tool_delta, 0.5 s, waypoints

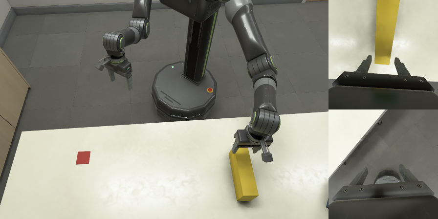R -192 794 658, 0 99 -14, -83 7 55, 92. L 298 793 335, 0 100 0, -100 0 -2, 67. Camera 1666, 0 84 54, 100 0 0

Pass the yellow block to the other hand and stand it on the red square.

R500500500 L500499508500500500526
